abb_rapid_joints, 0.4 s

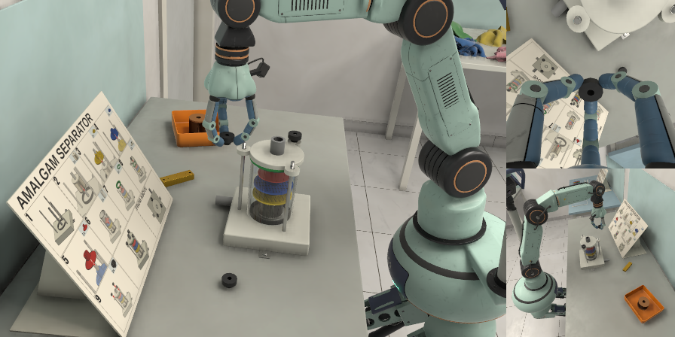R joints -13 11 72 -2 86 -93, 478 105 246, 0 0 -100, -28 96 0, 23, tips 0 -19 146, 17 10 146, -17 10 146. Torso joints 155. Base. Camera 487 968 685, -6 -86 -51, -100 3 7
MoveAbsJ [-13.4,11.3,71.5,-2.4,85.9,-93.2], vmax, fine, tool0;
g_MoveTo 22.8;
Set_thumb [0.0,-18.6,146.1];
Set_index [17.0,10.1,146.0];
Set_middle [-17.2,10.0,145.9];
Set_torso [155.0];
Set_base [0.0,0.0,0.0];

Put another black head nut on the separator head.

MoveAbsJ [-9.9,7.5,75.9,-2.1,85.7,-131.6], vmax, fine, tool0;
g_MoveTo 7.9;
Set_thumb [0.0,-2.9,138.3];
Set_index [-1.6,-1.1,135.2];
Set_middle [1.8,-1.1,135.0];
Set_base [0.1,-0.1,0.0];
